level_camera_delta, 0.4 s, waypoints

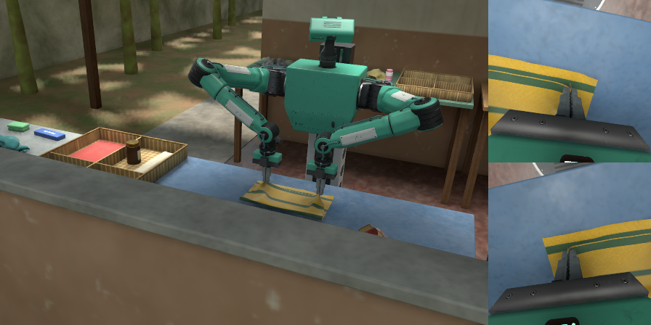R 113 868 1747, 0 100 0, 92 0 -40, 3. L 322 869 1653, 0 100 0, 91 0 -40, 3. Base. Camera 903, 1 41 91, 100 -2 0

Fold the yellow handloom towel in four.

R507503516501499500501 L505504514499502500501 B500500500
